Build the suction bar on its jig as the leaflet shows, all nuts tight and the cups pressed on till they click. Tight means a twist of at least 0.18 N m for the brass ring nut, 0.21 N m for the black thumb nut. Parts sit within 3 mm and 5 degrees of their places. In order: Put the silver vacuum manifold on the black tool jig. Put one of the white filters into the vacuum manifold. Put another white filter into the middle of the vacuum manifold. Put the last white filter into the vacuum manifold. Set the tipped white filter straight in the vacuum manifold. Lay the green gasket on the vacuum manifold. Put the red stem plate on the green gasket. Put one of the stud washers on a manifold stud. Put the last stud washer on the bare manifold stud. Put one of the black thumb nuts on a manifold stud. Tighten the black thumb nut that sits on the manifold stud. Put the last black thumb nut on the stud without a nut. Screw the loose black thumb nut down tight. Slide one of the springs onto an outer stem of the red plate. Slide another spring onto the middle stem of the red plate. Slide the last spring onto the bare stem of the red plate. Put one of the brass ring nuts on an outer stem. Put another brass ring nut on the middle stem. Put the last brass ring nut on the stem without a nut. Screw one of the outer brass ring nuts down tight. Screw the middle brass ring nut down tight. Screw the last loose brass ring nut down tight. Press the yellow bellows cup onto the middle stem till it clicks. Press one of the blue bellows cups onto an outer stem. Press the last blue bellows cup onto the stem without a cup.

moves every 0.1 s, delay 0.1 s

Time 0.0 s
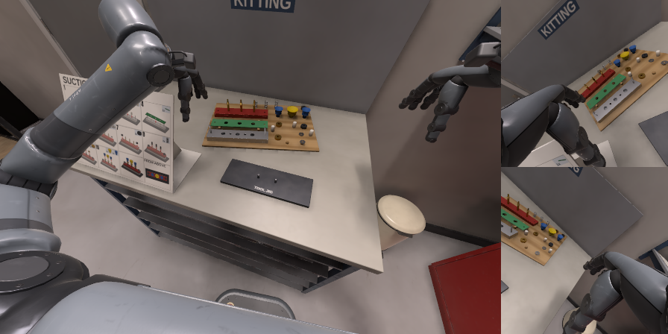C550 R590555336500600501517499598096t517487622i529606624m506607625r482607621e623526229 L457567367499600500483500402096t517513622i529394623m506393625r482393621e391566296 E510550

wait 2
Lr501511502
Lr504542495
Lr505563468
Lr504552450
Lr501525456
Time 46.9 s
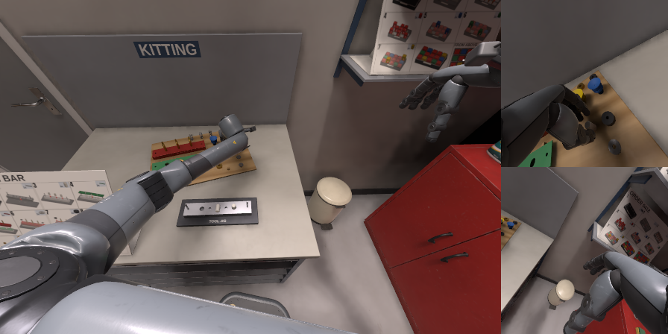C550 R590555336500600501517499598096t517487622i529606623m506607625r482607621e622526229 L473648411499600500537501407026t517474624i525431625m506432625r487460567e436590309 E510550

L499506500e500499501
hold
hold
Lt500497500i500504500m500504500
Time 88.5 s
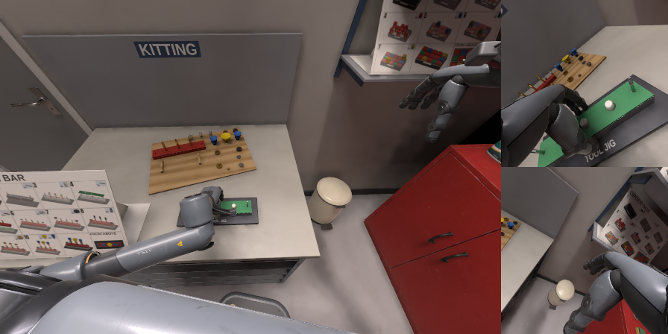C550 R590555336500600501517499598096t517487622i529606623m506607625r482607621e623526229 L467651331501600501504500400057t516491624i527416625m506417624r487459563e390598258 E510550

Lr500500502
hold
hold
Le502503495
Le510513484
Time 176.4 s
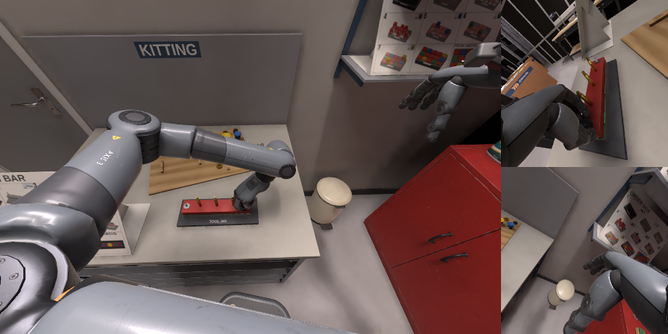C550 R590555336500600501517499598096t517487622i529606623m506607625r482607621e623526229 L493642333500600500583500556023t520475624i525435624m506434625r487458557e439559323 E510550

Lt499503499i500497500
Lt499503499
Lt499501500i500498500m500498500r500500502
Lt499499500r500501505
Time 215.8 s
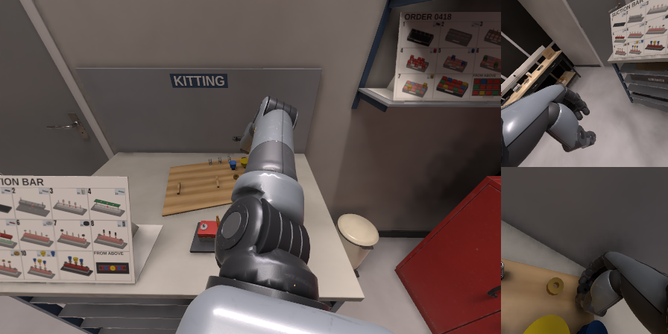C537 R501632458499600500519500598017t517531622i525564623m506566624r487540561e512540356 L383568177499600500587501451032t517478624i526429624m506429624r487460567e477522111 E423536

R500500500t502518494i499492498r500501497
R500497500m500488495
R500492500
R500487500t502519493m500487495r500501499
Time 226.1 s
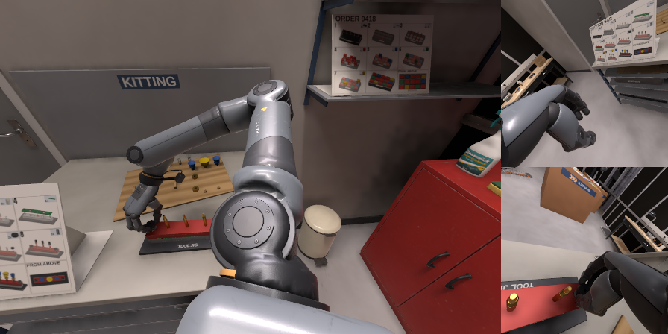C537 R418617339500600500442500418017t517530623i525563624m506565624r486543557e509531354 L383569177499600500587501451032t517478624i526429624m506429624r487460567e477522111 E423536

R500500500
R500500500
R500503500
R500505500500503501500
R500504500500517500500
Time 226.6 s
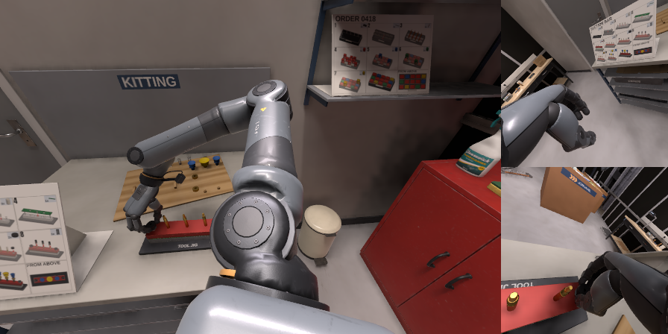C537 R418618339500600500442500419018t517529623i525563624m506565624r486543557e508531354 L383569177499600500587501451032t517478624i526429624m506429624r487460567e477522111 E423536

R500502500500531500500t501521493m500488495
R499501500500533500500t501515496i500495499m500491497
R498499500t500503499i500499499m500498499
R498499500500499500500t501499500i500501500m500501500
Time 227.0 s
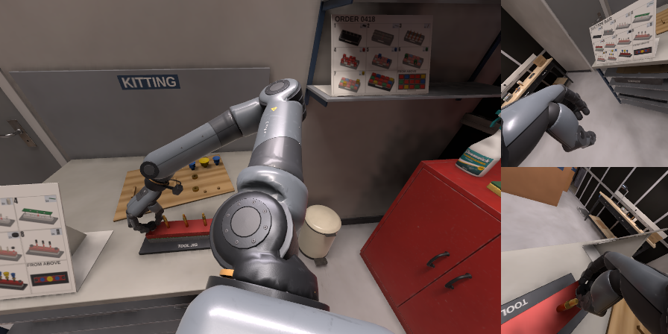C537 R418618339500600500416500446018t516529623i525563624m506565624r486543557e515530353 L383569177499600500587501451032t517478624i526429624m506429624r487460567e476522112 E423536

R499499501500479500500t501499500i500502500m500501500
R499499501500464500500t500499500i500502500m500502500
R499499501500455501500t499498500i500502500m500503500
R499499501499449500500t499496500i500504500m500504500e457503504
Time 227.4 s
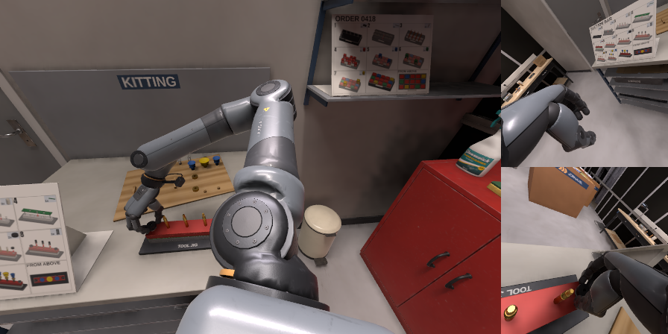C537 R418618339500600501441500420023t517526623i525566624m506567624r486543557e510531354 L383569177499600500587501451032t517478624i526429624m506429624r487460567e477522111 E423536

R500499501499445499500
R498498501500445500500r500499501
R500500500500445499500r500499505
R500499501500445499500t500501500i500501500r500498508
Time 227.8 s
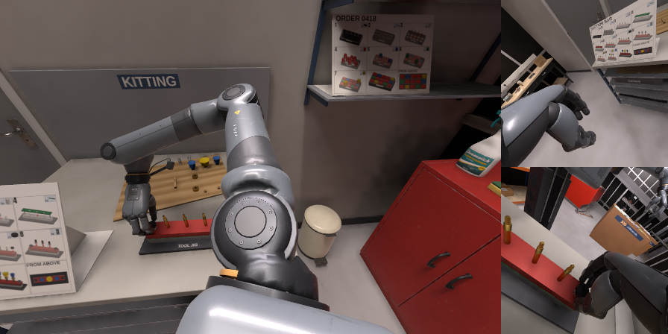C537 R418618339499600500516500401030t516523623i526569624m506570624r486542557e492533355 L383569177499600500587501451032t517478624i526429624m506429624r487460567e477522111 E423536

R499499501500445499500t500505500i500497500m500496500r500498509e463505492
R499500501501445499500
R499499500501460499500t500504500m500496500
Rt500503500i500497500m500496500
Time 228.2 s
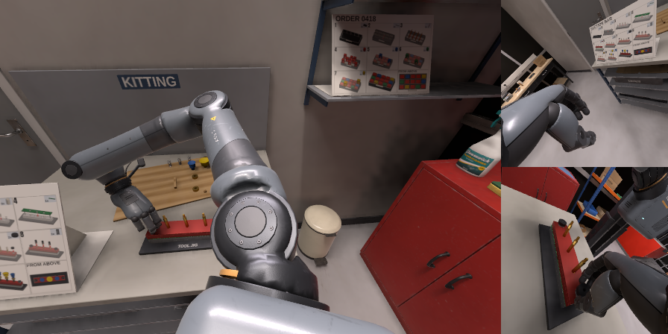C537 R418618340499600500582501443023t517527623i525567624m506567624r487540567e477536352 L383569177499600500587501451032t517478624i526429624m506429624r487460567e477522111 E423536

R501500500500512500500t501507498m500497499r500500499
R501500501500537500500t502522493i499490497m500490496r500500497e516495504
R501500500500550500500t505535485i499484495m500485493
R501500499500554500500t505531487i499485495m500486494r500500497
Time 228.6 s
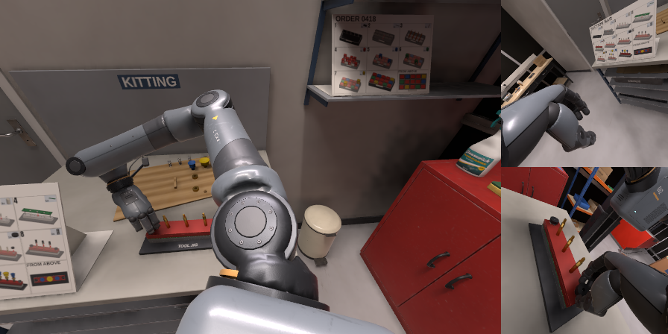C537 R418618340499600500563500422018t516530623i525566624m506565624r487540565e478535352 L383569177499600500587501451032t517478624i526429624m506429624r487460567e477522111 E423536

R502500499500555500500t505529488i499484495m500486494r500500497
R502500498500556501500t505527490i499485496m500487495r500500497
R501500497500555501500t504524491i499487496m500489496r500500497
R501500497499555500500t504521493i499489497m500491497r500500497
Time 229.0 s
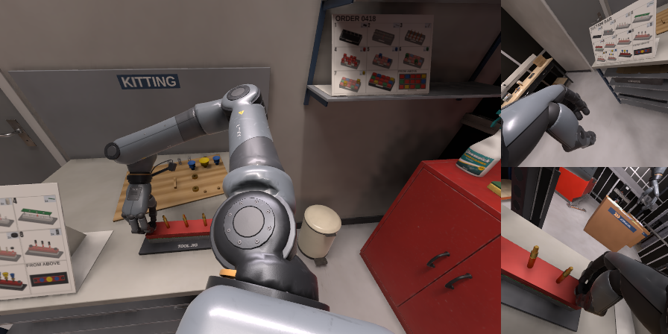C537 R418618340499600501485501401017t516530623i525565624m506564624r487540561e494533355 L383569177499600500587501451032t517478624i526429624m506429624r487460567e477522111 E423536

R500500497499551500500t504518495i499491498m500493498 L500500499
R499501497500544501500t504515496i499493498m500494498r500501497
R499501498500540501500t503511497i500495499m500496499
R499501498500535501500t502510497i500496499m500498499
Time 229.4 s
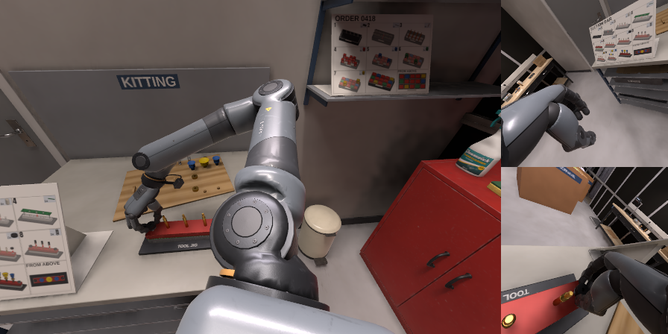C537 R417617340500600501419500441018t517529623i525565624m506563624r487541558e514530353 L383569177499600500587501451032t517478624i526429624m506429624r487460567e477522111 E423536

R499501498500531501500r500501499
R498500498500528501500t502512497
R498500498500527501500t502515496i500494499m500496499r500502499
R498500498500528501500t503519495i499493498m500495498e508504499
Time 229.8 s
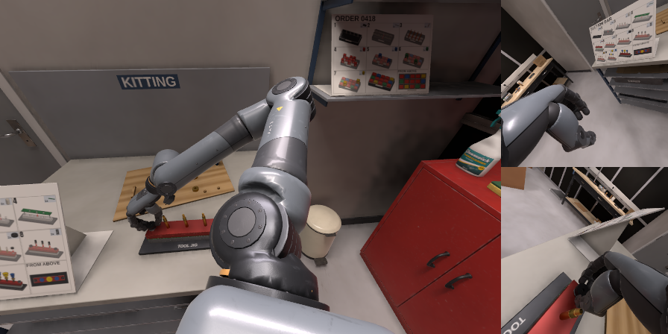C537 R417617340500600501403500476019t516528623i525565624m506563624r487542557e519529351 L383569177499600500587501451032t517478624i526429624m506429624r487460567e477522111 E423536

R498500497499528501500
R498500498500528501500t503517495
R497500498500530501500t504516495i500494498
R497500498500540501500t504515496m500496499
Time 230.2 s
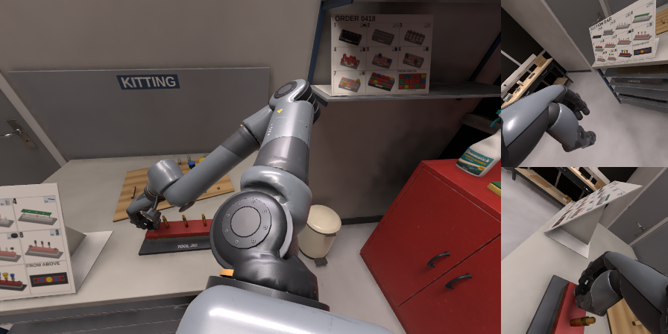C537 R417618339500600500403500524019t516528623i525565624m506563624r486543556e521530351 L383569177499600500587501451032t517478624i526429624m506429624r487460567e477522111 E423536

R496500498500550500500i500495499
R496499499501553500500t504516496
R496499500501554501500
R496499500501555501500
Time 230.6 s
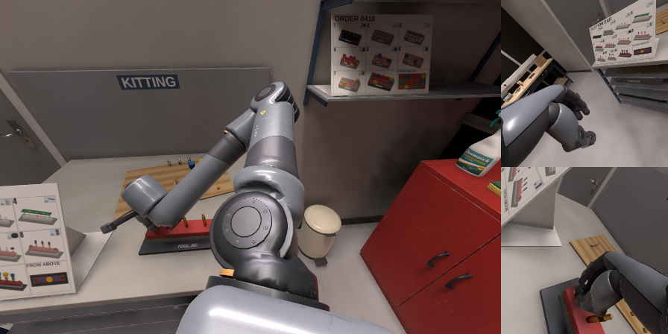C537 R417618339500600499439500579019t516528623i525565624m506563624r486543556e511532354 L383569177499600500587501451032t517478624i526429624m506429624r487460567e476522111 E423536

R496499501501555500500t503512497i500496499m500497499
R497499502501555499500t501504499i500499499m500499499
R497499502501551499500t500499500i500501500m500501500
R497499501501531499500m500501500
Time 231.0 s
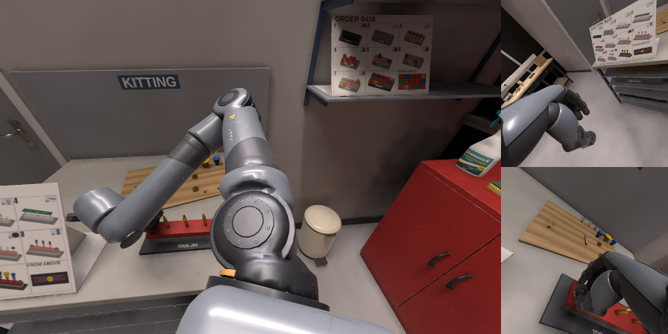C537 R417618340499600499516501599020t515527623i525565624m506564624r486543556e490535356 L383569177499600500587501451032t517478624i526429624m506429624r487460567e477522112 E423536

Rt501499500i500502500m500502500
Rt501498500i500503500m500502500
Rt501496500i500505500m500505500r500499502
Rt501496500m500505500r500498505
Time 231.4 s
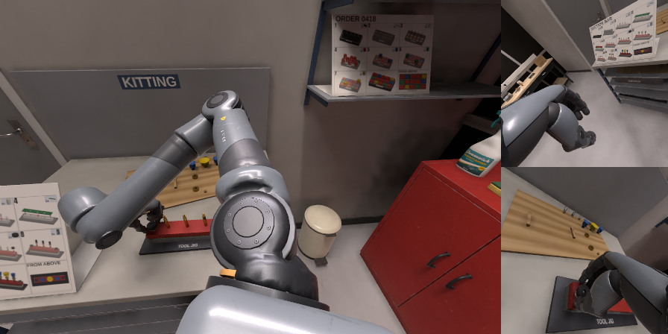C537 R417618339499600500533500594025t516525624i525568624m506567624r486543556e483536354 L383569177499600500587501451032t517478624i526429624m506429624r487460567e477522111 E423536

Rt501498500m500503500r500497506
Rr500498507
R501501500500499500500r500499505
R501501500500494500500r500500504e504495500
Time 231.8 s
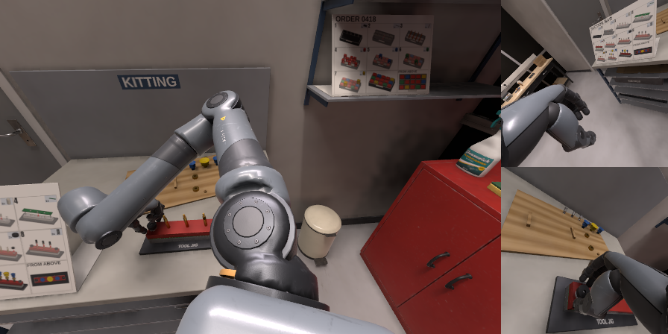C537 R417618339500600500533500594032t517522624i526571624m506571625r487540564e483536354 L383569177499600500587501451032t517478624i526429624m506429624r487460567e477522111 E423536

R501501499500475500500
R500500499500456501500 L500500500
R501500499500448501500
R502500499500446500500
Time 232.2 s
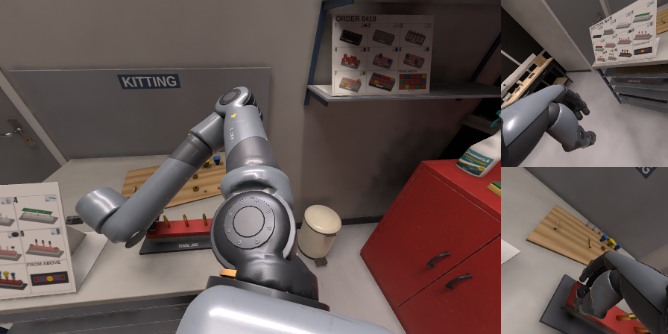C537 R417618339499600500488500599032t517522624i526571624m506571625r487540566e491535355 L383569177499600500587501451032t517478624i526429624m506429624r487460567e477522111 E423536

R502500498499446500500
R501500498499445500500
R501500499500445501500
R501500499499447501500
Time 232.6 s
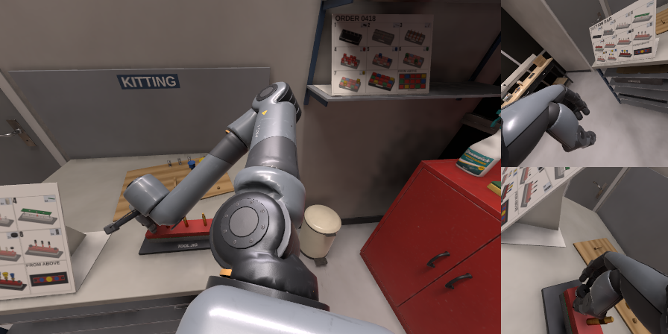C537 R417618339501600500420500559032t517522624i526571624m506571625r487540566e512532354 L383569177499600500587501451032t517478624i526429624m506429624r487460567e477522111 E423536

R501499500499457501500
R500499501499467501500
R500500502499472500500
R500500502500474500500
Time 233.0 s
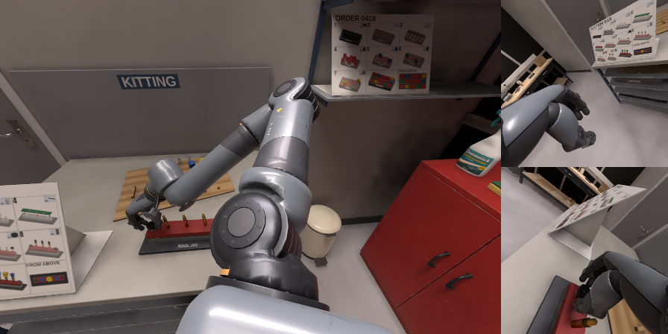C537 R417618339500600500400500503032t517522624i526571624m506571625r487540566e521529351 L383569177499600500587501451032t517478624i526429624m506429624r487460567e477522111 E423536

R501499501500474501500
R501500500500473500500
R501500500500473500500
R500500499500473500500
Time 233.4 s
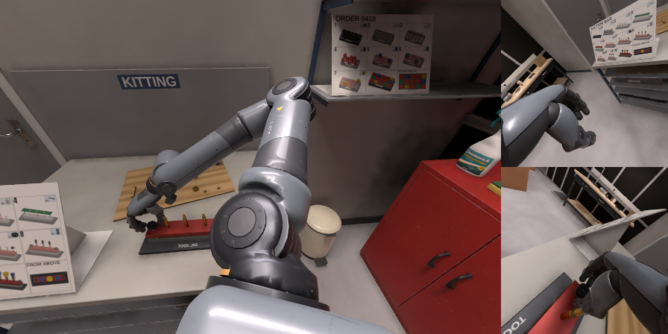C537 R418618339499600500407500464031t517523624i526571624m506571625r487540566e520529351 L383569177499600500587501451032t517478624i526429624m506429624r487460567e477522111 E423536

R501500500500468499500
R501500500500461499500
R500499499499456500500
R500499500499451499500
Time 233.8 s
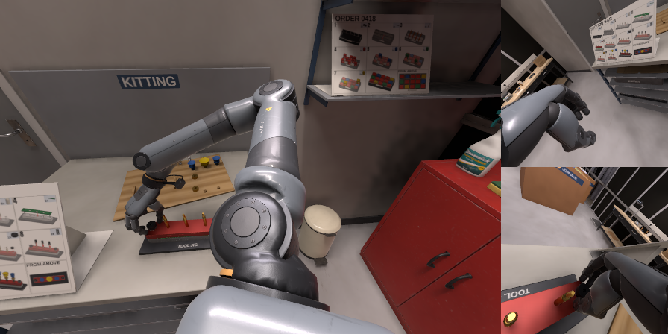C537 R418618339499600501436500423031t517523624i526571624m506571625r487540566e512530354 L383569177499600500587501451032t517478624i526429624m506429624r487460567e477522111 E423536

R500500501500447499500
R500500501500446499500
R501500501500445499500
R501501502501445499500
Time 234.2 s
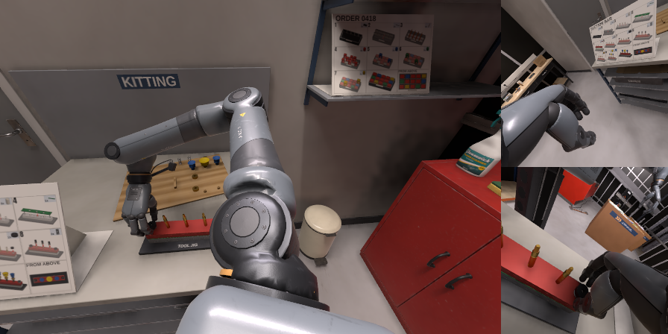C537 R418617339498600499509500400031t517523624i526571624m506571625r487540566e495535356 L383569177499600500587501451032t517478624i526429624m506429624r487460567e477522111 E423536

R500501502501446499500t500504500i500497500m500496500e463508494
R500500502501446499500t500505500i500496500m500495500
R500500502502455499500t500505500m500495500 L500500500
R500501500502477499500t500504500i500496500m500496500
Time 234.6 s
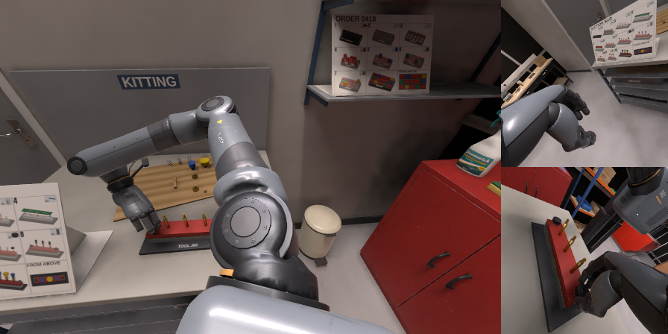C537 R418618339498600498578500437024t517526624i525568624m506567625r487540566e479539354 L383569177499600500587501451032t517478624i526429624m506429624r487460567e477522111 E423536

R501500500501503499500t500502499i500499500m500499499
R502500501501530500500t501517495i499493498m500492497r500500498e512495503
R502501501501548500500t503530489i499487496m500486494r500500497
R502500499500554500500t505531488i499486495m500486494
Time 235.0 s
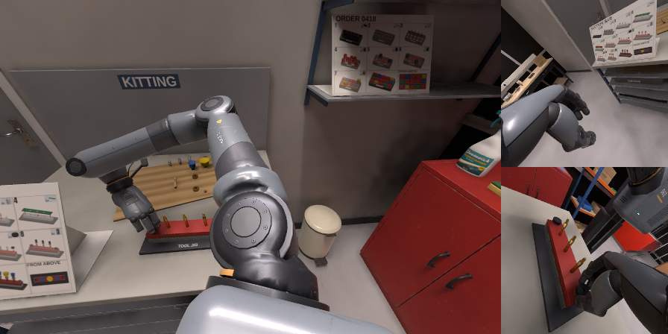C537 R418618340499600500566501424019t516529623i525565624m506565624r487540565e479539354 L383569177499600500587501451032t517478624i526429624m506429624r487460567e477522111 E423536

R502500499500555500500t505529489i499486496m500486495r500500497
R501500498500555500500t505526490i499488496m500488495r500500497
R501500498499555500500t504524492i499489497m500489496
R501500498499556500500t504521493i499491498m500491497r500500497
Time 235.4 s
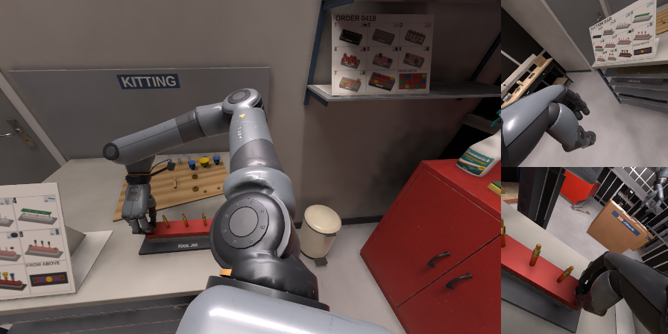C537 R418618339499600501490501401017t516530623i525565624m506563624r487540562e494535356 L383569177499600500587501451032t517478624i526429624m506429624r487460567e477522111 E423536

R500501497500552500500t504518494i499493498m500492497 L500500499
R500501497500546500500t503515496i499494499m500493498r500501497
R500501498500542501500t503513496i500495498m500495498
R500501498500537501500t503512497i500495499r500501498
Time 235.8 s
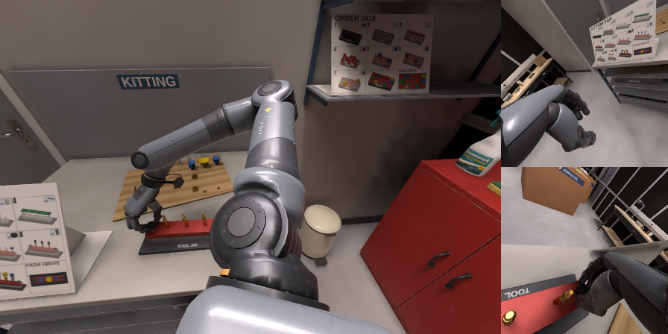C537 R417618339500600501425501434018t516529623i525565624m506564624r487541558e511531354 L383568177499600500587501451032t517478624i526429624m506429624r487460567e477522111 E423536

R499501498500531501500t502511497i500496499m500496499r500501499
R499501498500527501500t502513496i500494498m500495498r500501499
R499500498500526501500t502515496m500494498r500501499
R499500498499527500500
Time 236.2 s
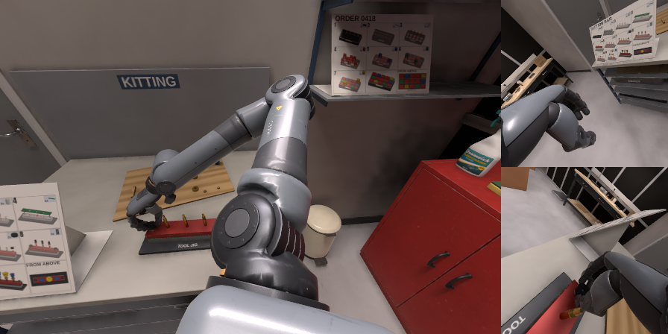C537 R418618339500600501404500474019t517529623i525565624m506564624r487542557e519528351 L383568177499600500587501451032t517478624i526429624m506429624r487460567e477522111 E423536

R499500498499528500500t503518495i499493499m500493498
R499500498500528501500i499493498
R499500498500528501500
R498500498500534501500t503517495
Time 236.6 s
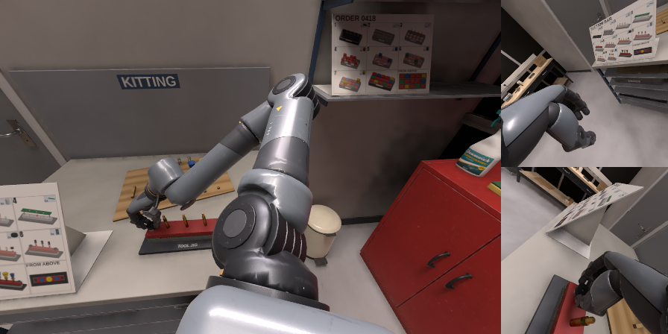C537 R418618339500600500402500520018t516529623i525565624m506564624r486543556e520528351 L383568177499600500587501451032t517478624i526429624m506429624r487460567e477522111 E423536

R498500498500545500500t503515496i499494499m500494498
R497500499500552500500
R497500499501554500500t503514496e457517512
R497500500501555500500t503514496i500495498m500495498
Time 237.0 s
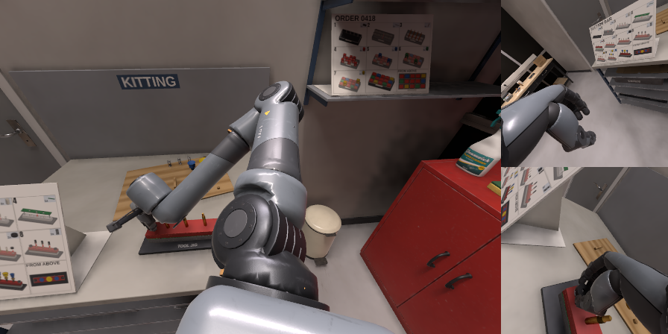C537 R417618339499600499433501574018t516529623i525564624m506564624r486543556e513532354 L383568177499600500587501451032t517478624i526429624m506429624r487460567e476522111 E423536

R497500500501554500500t503512497i500496499m500496498
R498500501501555499500t502506498i500498499m500498499
R498499501501555499500t500501500i500500501m500500501
R498499501501542499500t500499500i500502500m500501500
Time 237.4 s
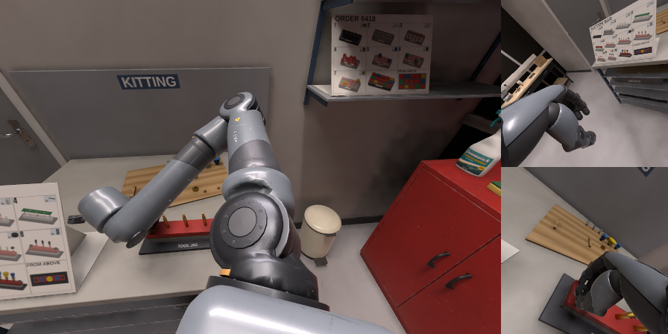C537 R417618340499600499509501600020t516528623i525565624m506564624r486543556e493538356 L383569177499600500587501451032t517478624i526429624m506429624r487460567e477522112 E423536

R498499500501519499500t501499500i500503500m500502500
Rt501498500i500503500m500502500
Rt501497500i500503500m500503500
R500500500500500500500t501496500i500504500m500505500r500499504
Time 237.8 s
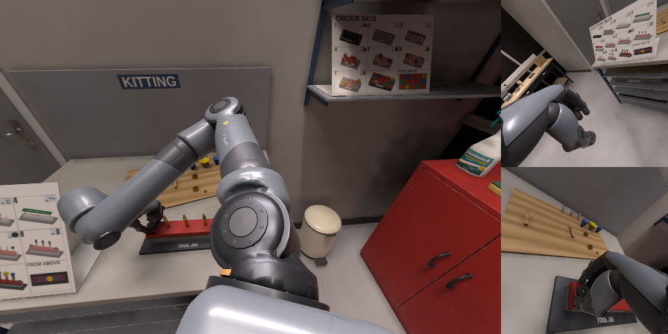C537 R417618339499600500536500593025t516526623i525568625m506567625r486543556e484540355 L383569177499600500587501451032t517478624i526429624m506429624r487460567e477522111 E423536

Rr500498506
Rr500497507
R501500500500499500500r500499506
R501500500500497500500r500500504
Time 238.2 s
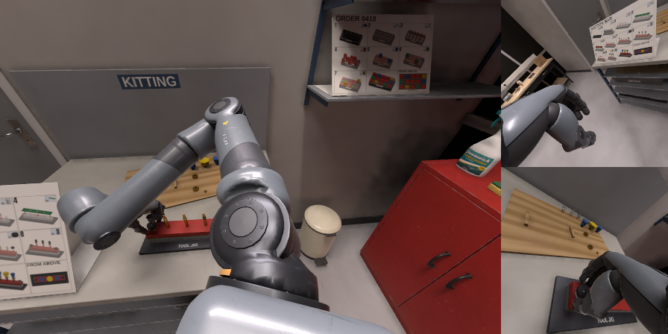C537 R417618339499600500535500593032t517522623i526571624m506571625r487540563e484540355 L383569177499600500587501451032t517478624i526429624m506429624r487460567e477522111 E423536

R500501500500485500500
R500501499500465500500r500500502e525491503
R501500499500451500500r500500501
R501499498499447500500
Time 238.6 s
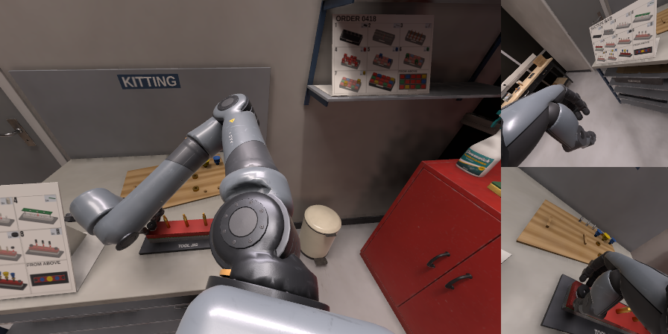C537 R417618339500600500500500600032t517522623i526571624m506571625r487540566e489538356 L383569177499600500587501451032t517478624i526429624m506429624r487460567e477522111 E423536

R502500499499446501500
R501500499500445501500
R501500499500445501500
R501500499499446500500
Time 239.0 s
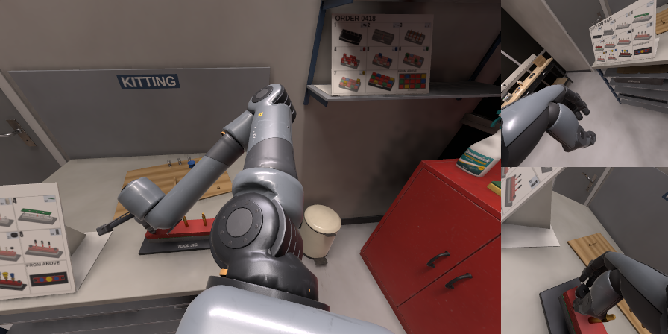C537 R417618339500600500428500569032t517522623i526571624m506571625r487540567e510533355 L383568177499600500587501451032t517478624i526429624m506429624r487460567e477522111 E423536

R501500499499452501500
R501499500499462501500
R501499501499470500500
R500500501499473500500
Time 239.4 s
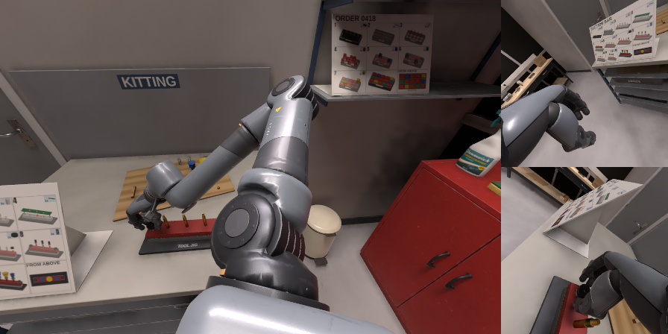C537 R418618339500600500400500505032t517522623i526571624m506571625r487540567e521528351 L383569177499600500587501451032t517478624i526429624m506429624r487460567e477522111 E423536

R500500501500474501500
R500500501500474501500
R501500501500475500500t499500500
R502500501500475500500
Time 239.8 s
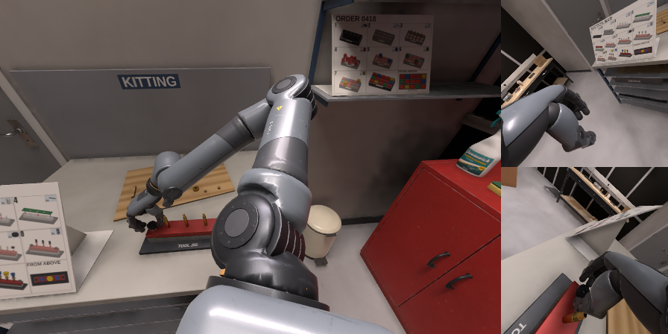C537 R418618339499600500404499472032t517523623i526571624m506571625r487540567e520528351 L383569177499600500587501451032t517478624i526429624m506429624r487460567e477522112 E423536

R501500500500472499500
R500500499500467499500
R500499499500462500500
R500499500499456500500
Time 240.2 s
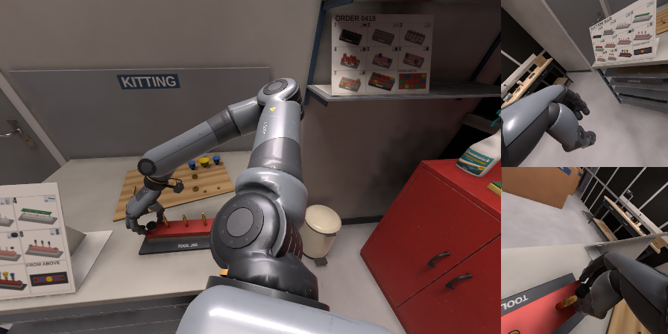C537 R418618339499600501426500433032t516523623i526571624m506571625r487540567e514530353 L383569177499600500587501451032t517478624i526429624m506429624r487460567e477522111 E423536

R501500500499450499500
R500500501500447499500 L500500501
R500500501500446499500
R500500501501445499500
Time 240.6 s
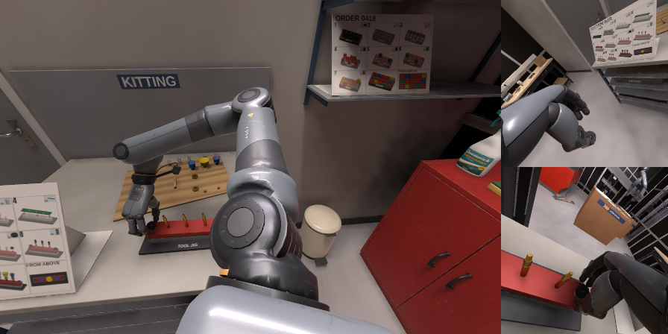C537 R418618339498600500491500400032t516523623i526571624m506571625r487540567e500535356 L383568177499600500587501451032t517478624i526429624m506429624r487460567e477522111 E423536

R500500502501445499500
R500500502501445499500t500505500i500496500m500494500
R500500502502445499500e468510494
R500500502502459499500i500496500m500494500
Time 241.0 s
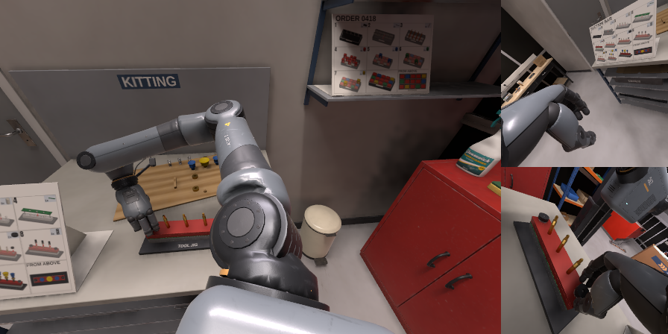C537 R418618339498600499567500426027t516525623i526569624m506569625r487540567e484542355 L383569177499600500587501451032t517478624i526429624m506429624r487460567e477522111 E423536

Rt500504500i500496500m500496500
R501501500501509499500t501506499m500497499
R501501500501535499500t502520494i499492498m500491496r500500497
R501501500501550500500t504532487i499487495m500485493e526490505
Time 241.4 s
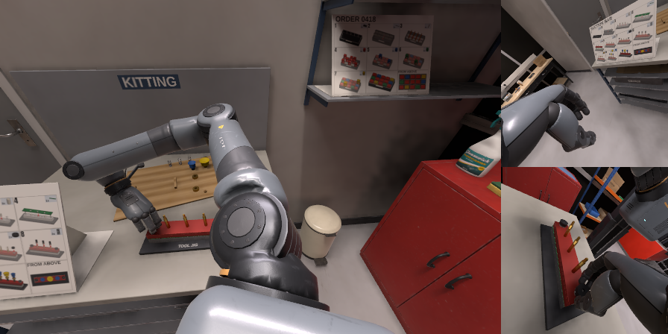C537 R418618340499600500575501434021t517527624i525565625m506565625r487540566e479543354 L383569177499600500587501451032t517478624i526429624m506429624r487460567e477522111 E423536

R502500499500554500500t503527490i499489496m500487494r500500497
R502500498500554500500t503525491r500500497
R501500498500555500500t503523492i499490497m500487495r500500497
R501500498500555501500t503521493i499491498m500488496r500500497
